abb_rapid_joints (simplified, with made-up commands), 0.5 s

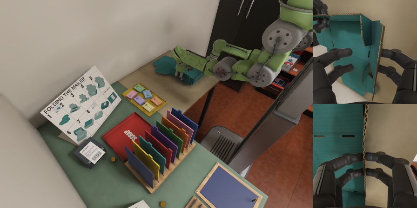R joints -4 -23 43 71 33 -97 -146, 454 -157 823, 17 8 -98, -99 2 -17, 0, tips 18 -8 130, 18 6 130, -18 6 131, -18 -8 131. L joints -5 -2 57 33 59 -104 -54, 535 46 895, 0 -45 -89, 0 89 -45, 46, tips 19 31 131, 18 -31 131, -18 -31 131, -18 31 131. Torso joints 814. Base. Camera 61 930 1680, 42 -50 -76, -76 -64 0
T_ROB_R: MoveAbsJ [-3.7,-23.4,43.3,71.2,33.4,-97.0,-146.4], v10, fine, tool0;
T_ROB_R: g_MoveTo 0.0;
T_ROB_R: Set_thumb [18.0,-7.7,129.8];
T_ROB_R: Set_index [18.4,6.1,130.4];
T_ROB_R: Set_middle [-18.4,6.1,130.8];
T_ROB_R: Set_ring [-18.4,-7.9,130.8];
T_ROB_L: MoveAbsJ [-4.9,-2.4,57.4,33.3,59.3,-104.3,-53.8], v10, fine, tool0;
T_ROB_L: g_MoveTo 46.1;
T_ROB_L: Set_thumb [18.8,31.2,130.9];
T_ROB_L: Set_index [18.4,-30.9,130.5];
T_ROB_L: Set_middle [-18.4,-30.5,130.8];
T_ROB_L: Set_ring [-18.4,31.4,130.7];
Set_torso [814.1];
Set_base [0.0,0.0,0.0];

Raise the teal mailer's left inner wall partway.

T_ROB_R: MoveAbsJ [-7.4,-23.0,42.8,70.8,28.4,-96.5,-143.4], v30, fine, tool0;
T_ROB_R: Set_thumb [18.3,5.7,119.5];
T_ROB_R: Set_index [18.4,-16.8,111.7];
T_ROB_R: Set_middle [-19.4,-16.8,112.5];
T_ROB_R: Set_ring [-18.9,17.9,109.4];
T_ROB_L: MoveAbsJ [-16.7,3.5,53.2,30.6,53.1,-97.1,-46.7], v200, fine, tool0;
T_ROB_L: g_MoveTo 46.0;
T_ROB_L: Set_thumb [17.8,31.2,129.9];
T_ROB_L: Set_index [18.4,-30.9,130.4];
T_ROB_L: Set_middle [-18.4,-30.6,130.7];
T_ROB_L: Set_ring [-18.4,30.8,130.6];
Set_base [0.2,0.0,0.0];
